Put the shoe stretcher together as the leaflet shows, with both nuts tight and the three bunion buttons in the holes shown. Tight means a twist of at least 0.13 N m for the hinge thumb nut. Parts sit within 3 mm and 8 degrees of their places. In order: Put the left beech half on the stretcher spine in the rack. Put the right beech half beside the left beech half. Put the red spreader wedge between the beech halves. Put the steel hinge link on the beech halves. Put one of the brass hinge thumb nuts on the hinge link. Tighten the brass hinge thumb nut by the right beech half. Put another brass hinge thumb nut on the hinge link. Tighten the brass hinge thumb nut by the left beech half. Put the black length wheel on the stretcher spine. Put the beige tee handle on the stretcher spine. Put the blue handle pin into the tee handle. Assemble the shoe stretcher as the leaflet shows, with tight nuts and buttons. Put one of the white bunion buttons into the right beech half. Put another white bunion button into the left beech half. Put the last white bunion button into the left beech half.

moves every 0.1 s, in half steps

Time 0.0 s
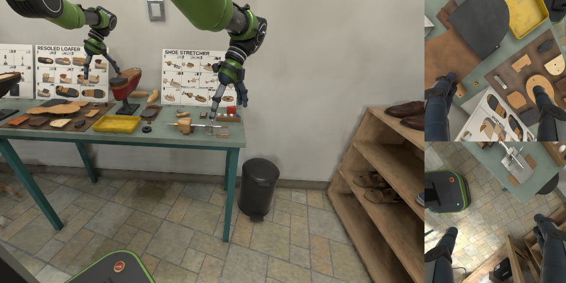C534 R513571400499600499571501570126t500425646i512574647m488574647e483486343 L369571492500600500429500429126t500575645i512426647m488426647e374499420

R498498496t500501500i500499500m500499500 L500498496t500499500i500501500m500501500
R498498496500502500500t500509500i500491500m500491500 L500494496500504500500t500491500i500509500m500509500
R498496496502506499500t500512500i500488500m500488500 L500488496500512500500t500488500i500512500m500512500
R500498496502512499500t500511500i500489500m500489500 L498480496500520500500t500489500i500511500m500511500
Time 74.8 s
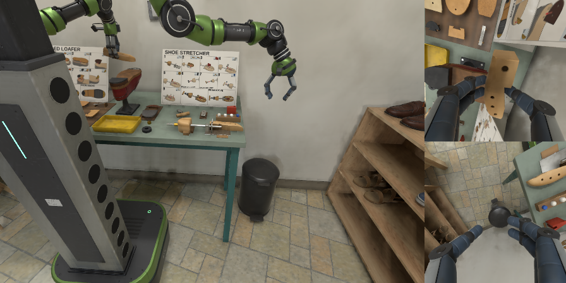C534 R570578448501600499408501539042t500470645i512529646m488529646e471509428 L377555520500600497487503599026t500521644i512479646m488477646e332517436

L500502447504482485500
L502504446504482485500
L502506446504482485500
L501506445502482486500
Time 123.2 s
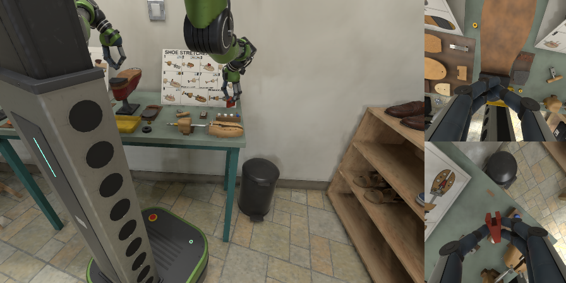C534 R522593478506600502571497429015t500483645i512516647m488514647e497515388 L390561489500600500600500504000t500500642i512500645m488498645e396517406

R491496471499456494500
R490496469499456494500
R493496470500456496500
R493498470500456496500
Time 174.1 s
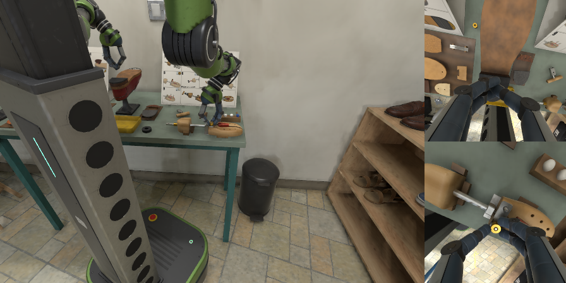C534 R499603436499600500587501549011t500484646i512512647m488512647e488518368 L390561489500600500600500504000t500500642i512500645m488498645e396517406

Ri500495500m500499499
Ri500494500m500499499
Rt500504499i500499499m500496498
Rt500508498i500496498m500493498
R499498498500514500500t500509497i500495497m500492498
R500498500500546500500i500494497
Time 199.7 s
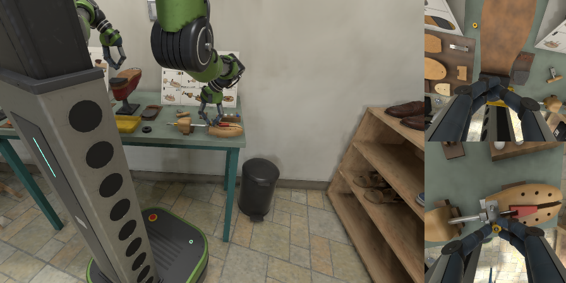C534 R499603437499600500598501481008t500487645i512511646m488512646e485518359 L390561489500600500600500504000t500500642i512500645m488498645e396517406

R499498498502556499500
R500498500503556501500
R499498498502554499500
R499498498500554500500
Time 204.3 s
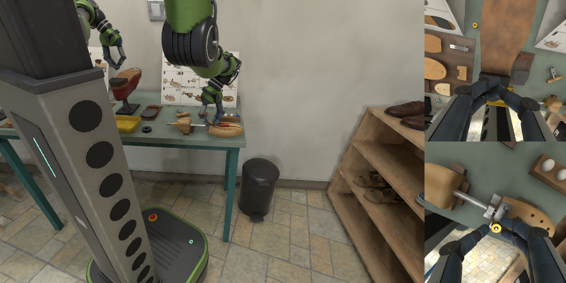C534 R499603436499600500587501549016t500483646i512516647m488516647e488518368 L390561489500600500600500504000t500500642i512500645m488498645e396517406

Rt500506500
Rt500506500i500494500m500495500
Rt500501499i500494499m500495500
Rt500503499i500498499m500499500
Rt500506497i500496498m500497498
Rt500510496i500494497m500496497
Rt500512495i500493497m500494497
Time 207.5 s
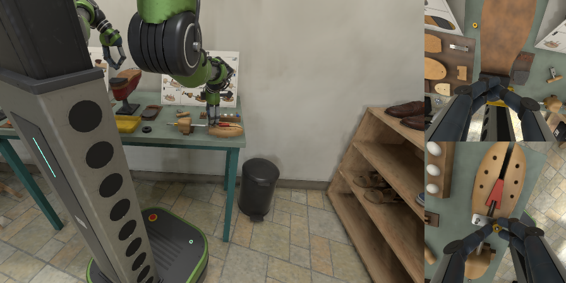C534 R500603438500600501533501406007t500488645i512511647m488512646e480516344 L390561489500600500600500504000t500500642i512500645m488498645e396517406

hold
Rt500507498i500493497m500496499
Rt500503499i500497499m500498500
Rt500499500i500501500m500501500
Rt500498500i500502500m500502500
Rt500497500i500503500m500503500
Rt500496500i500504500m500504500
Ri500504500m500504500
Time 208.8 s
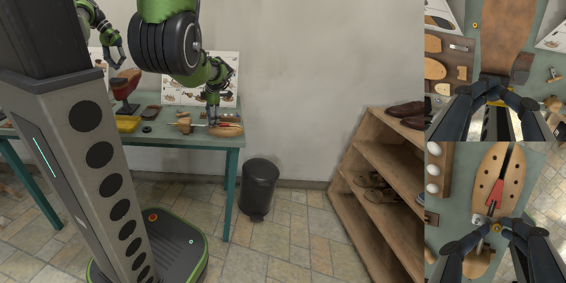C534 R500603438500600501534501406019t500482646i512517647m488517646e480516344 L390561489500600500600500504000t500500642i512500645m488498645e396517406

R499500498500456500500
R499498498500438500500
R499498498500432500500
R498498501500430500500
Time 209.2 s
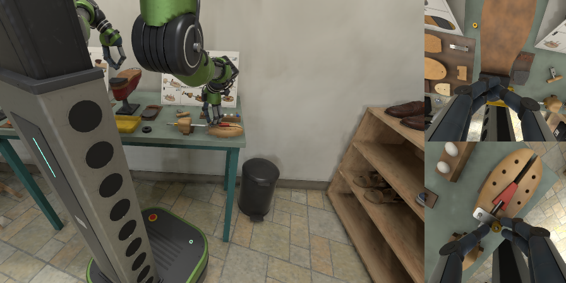C534 R500603438500600502566501425018t500482646i512517646m488517646e480517348 L390561489500600500600500504000t500500642i512500645m488498645e396517406

R497500499498430501500
R499500498498430501500
R499500498498430501500
R499498498500430500500
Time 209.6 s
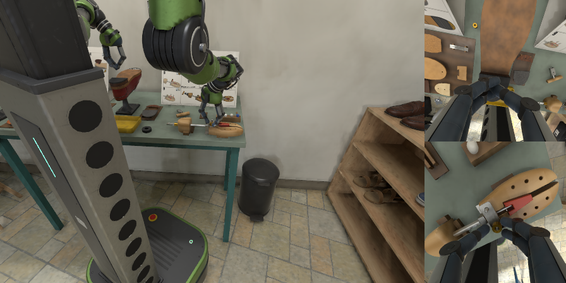C534 R499603437500600501592501460019t500482646i512517646m488517646e482518355 L390561489500600500600500504000t500500642i512500645m488498645e396517406

R499498498500430500500
R500500496498430501500
R501500497498430501500
R500500496498432501500
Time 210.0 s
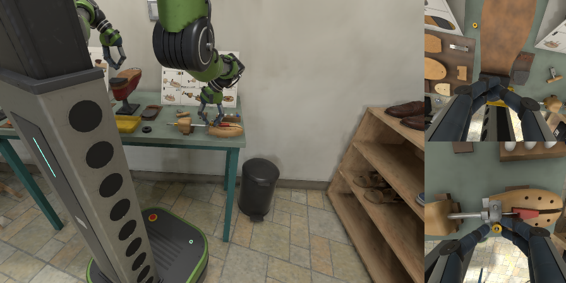C534 R499603437500600501600500503019t500482646i512517646m488517646e485518361 L390561489500600500600500504000t500500642i512500645m488498645e396517406

R501498497500432500500
R501498497500432500500
R499498498498432501500
R499498498498452501500
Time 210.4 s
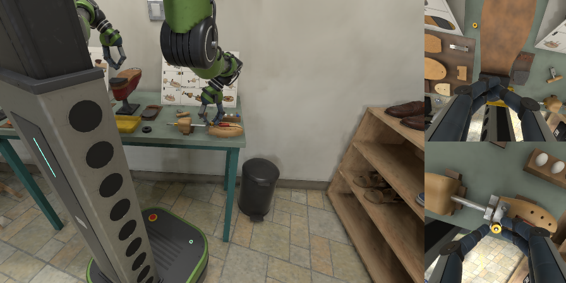C534 R499603436499600500590501543019t500482646i512517646m488517646e488518367 L390561489500600500600500504000t500500642i512500645m488498645e396517406

hold
hold
hold
Rt500505499i500497500m500497500
Rt500506499i500496500m500496500
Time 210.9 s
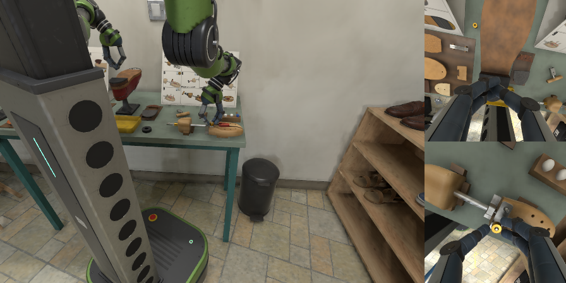C534 R499603436499600500587501549016t500484646i512516646m488516646e488518369 L390561489500600500600500504000t500500642i512500645m488498645e396517406

Ri500496500m500496500
Rt500502500i500496500m500495500
Rt500499500i500496500m500495500
Ri500496500m500501500
Ri500495500m500501500
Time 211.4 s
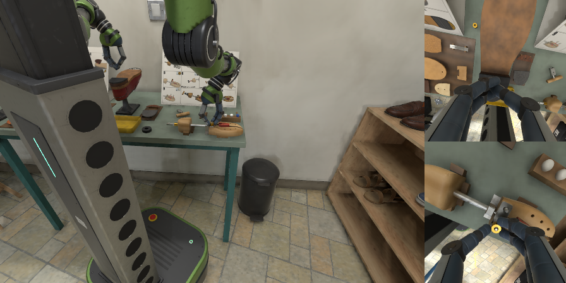C534 R499603436499600500588501548011t500484646i512511647m488514647e488518369 L390561489500600500600500504000t500500642i512500645m488498645e396517406

R498500496500516500500i500498500
R499500498500536500500t500504499m500495499
R499500498500550500500t500506498i500498498m500494498
R499500498500556500500t500505498
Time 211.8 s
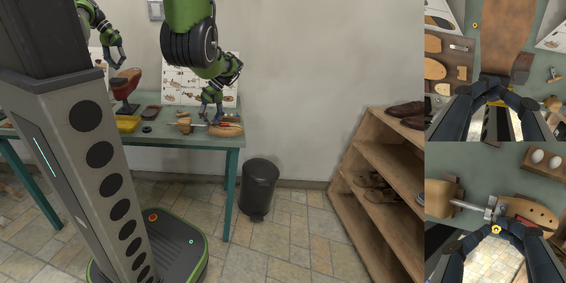C534 R499603437499600500596501529009t500486645i512510646m488513647e488518367 L390561489500600500600500504000t500500642i512500645m488498645e396517406

R499500498502556499500t500505498i500498498
R499500498502556499500t500505498i500497499m500494498
R499500498500556500500
R500498500500556500500t500505498
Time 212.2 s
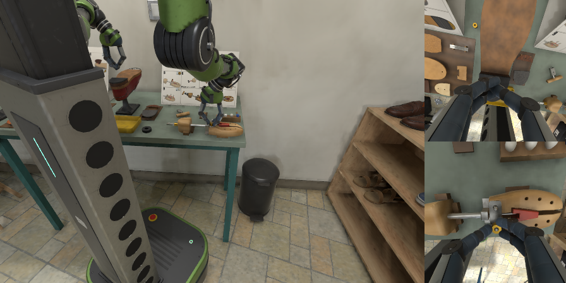C534 R499603437499600500600501494008t500487645i512510646m488513647e486518362 L390561489500600500600500504000t500500642i512500645m488498645e396517406

R500498500500556500500t500506498i500496499m500493498
R499498498502556499500t500505498i500497499m500494498
R499500498502556499500
R499500498502556499500i500498499
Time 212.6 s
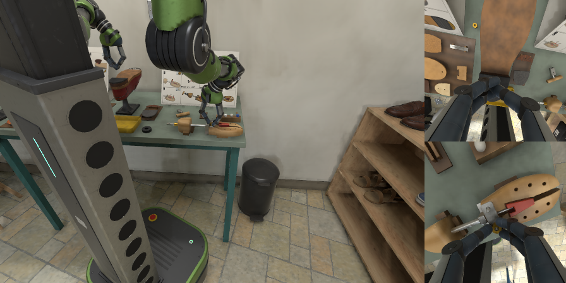C534 R499603438499600500592501460007t500487645i512509646m488513647e483518357 L390561489500600500600500504000t500500642i512500645m488498645e396517406

R499500498502556499500t500505498i500497499m500493497
R499500498502554499500t500504499i500498499m500494498
R499500498502554499500t500505499i500497499m500493498
R499500498500556500500t500506498i500496499
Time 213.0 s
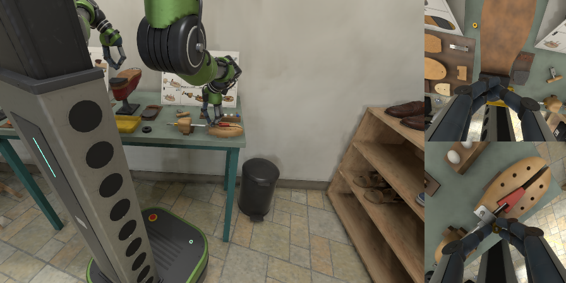C534 R500603438500600501573501431007t500487645i512510646m488513647e481517351 L390561489500600500600500504000t500500642i512500645m488498645e396517406

R499498498500556500500t500507497i500496498m500492497
R499498498500556500500i500495498
R499500498502556499500m500491496
R499500498502554499500
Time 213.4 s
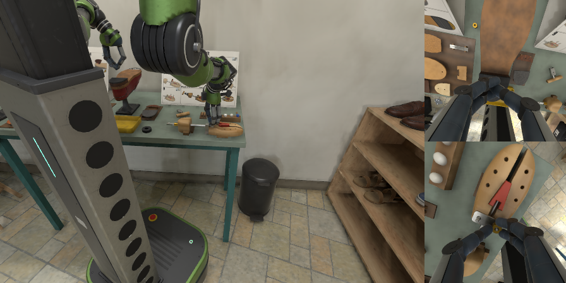C534 R500603438500600501544501410007t500487645i512509646m488513647e480517347 L390561489500600500600500504000t500500642i512500645m488498645e396517406

R500498500502538499500
R498498501
hold
Rt500504499i500497499m500493498
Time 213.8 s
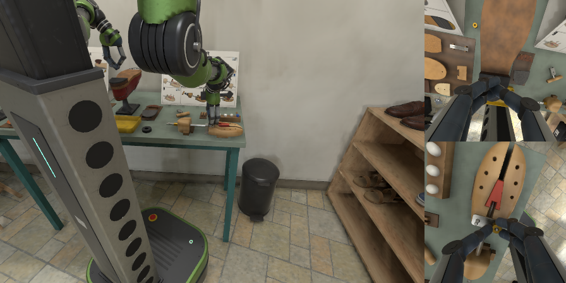C534 R500603438500600501533501406007t500487645i512509646m488513647e480516345 L390561489500600500600500504000t500500642i512500645m488498645e396517406

hold
Rt500503499i500498499m500494498
Rt500501499i500499499m500497499
Rt500499500i500501500m500500499
Rt500498500i500502500m500502500
Rt500497500i500503500m500503500
Rt500497500i500503500m500503500
Rt500499500
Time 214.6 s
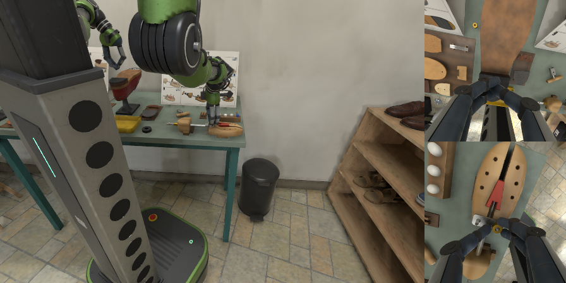C534 R500603438500600501533501406014t500484645i512513646m488517647e480516345 L390561489500600500600500504000t500500642i512500645m488498645e396517406

Ri500502500
R498500496500498500500
R498500496500478500500
R500500496500456500500
R501500497500438500500
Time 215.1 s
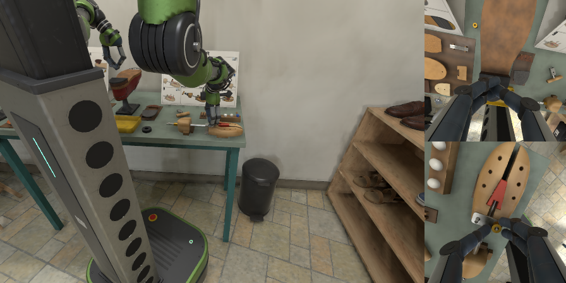C534 R500603438500600501544501410015t500484645i512514646m488517647e480516346 L390561489500600500600500504000t500500642i512500645m488498645e396517406

R499500498500432500500t500499500i500502500
R497498499500430500500
R497498499501430502500
R499498498501430502500t500499500
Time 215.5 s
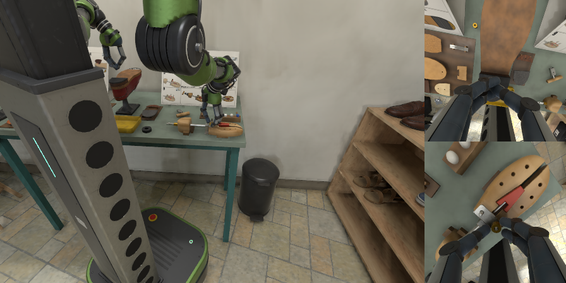C534 R499603438500600501577501437017t500483645i512516646m488517647e481517351 L390561489500600500600500504000t500500642i512500645m488498645e396517406

R501500497498430501500i500501501
R499500498498430501500t500499501
R499498498498430501500
R499498498500430500500
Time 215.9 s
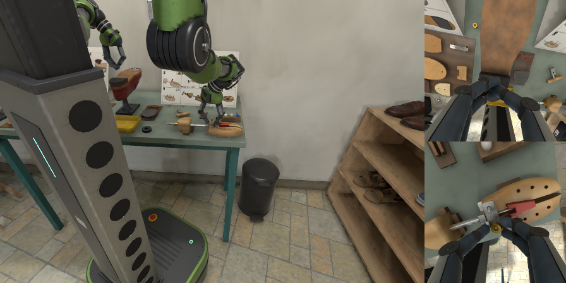C534 R499603437499600501597501476018t500482646i512517647m488517647e484518358 L390561489500600500600500504000t500500642i512500645m488498645e396517406

R501498497500432500500t500499500
R500500496500432500500
R500500496498430501500
R500500496498430501500
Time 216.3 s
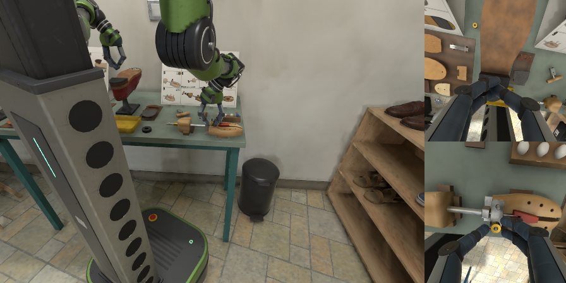C534 R499603436499600501598501519019t500481646i512517647m488517647e487518364 L390561489500600500600500504000t500500642i512500645m488498645e396517406

R501498497498434501500
R501498497500454500500
R498498496500476500500
hold
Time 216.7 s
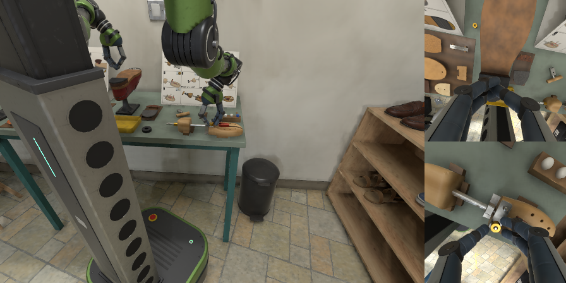C534 R499603436498600500588501548019t500481646i512517647m488517647e488518368 L390561489500600500600500504000t500500642i512500645m488498645e396517406

R499498498
hold
Rt500504500i500496500m500496500
Rt500505500i500494500m500494500
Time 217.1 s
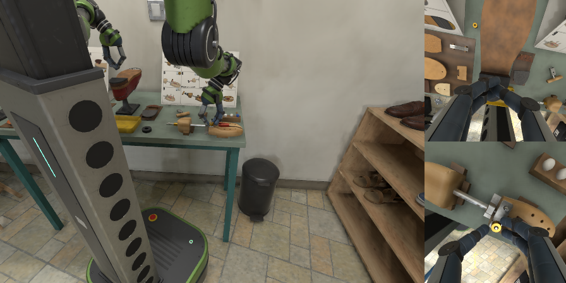C534 R499603436499600500587501549018t500482646i512517647m488517647e488518368 L390561489500600500600500504000t500500642i512500645m488498645e396517406

Rt500505500i500494500
R499500498t500505500i500494500m500494500
Rt500500499i500498500m500494500
Ri500499499m500497500
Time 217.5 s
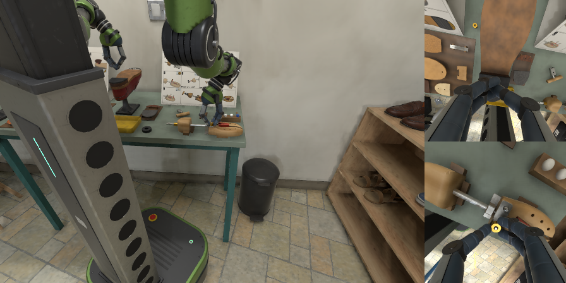C534 R499603436499600500587501549010t500485646i512512648m488511648e488518368 L390561489500600500600500504000t500500642i512500645m488498645e396517406

R499500498500502500500t500505498i500495498m500497498
R499500498500518500500t500509497i500493497m500496497
R497500499500536500500t500508498
R497498499500550500500
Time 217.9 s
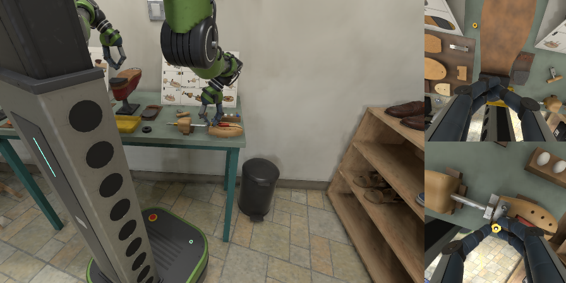C534 R499603436499600500593501536008t500486645i512511647m488510646e488518367 L390561489500600500600500504000t500500642i512500645m488498645e396517406

R500500500500554500500
R500500500500556500500i500493498m500495499
R500500500500556500500
R500498500500556500500t500507497m500495498
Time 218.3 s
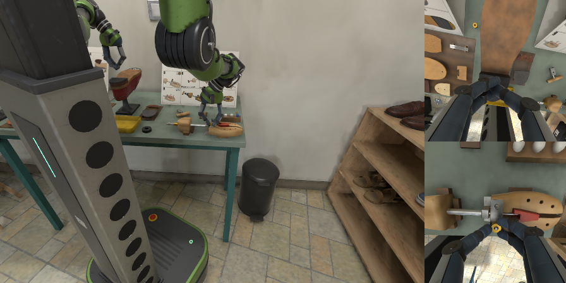C534 R499603437499600500600501502007t500486645i512511647m488510647e486518363 L390561489500600500600500504000t500500642i512500645m488498645e396517406

R500500500502556499500t500508497i500493497
R500500500502556499500
R500498500502556499500
R500498500500556500500i500492497
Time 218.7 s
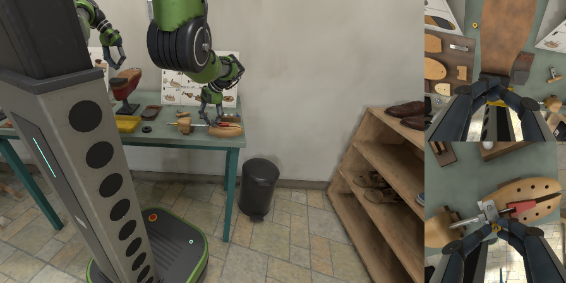C534 R499603437499600501595501468007t500486645i512511647m488510646e484518358 L390561489500600500600500504000t500500642i512500645m488498645e396517406

R500498500500556500500
R500500500500556500500
R500500500502554499500t500509497m500495498
R500500500502554499500
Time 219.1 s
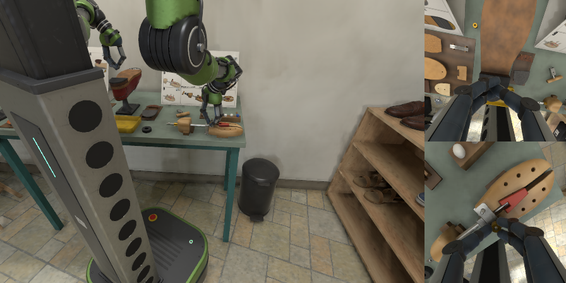C534 R499603437499600501578501438007t500487645i512511647m488510646e482518353 L390561489500600500600500504000t500500642i512500645m488498645e396517406

R502500499502556499500
R502498499502556499500
R502498499502556499500
R503498501500556500500
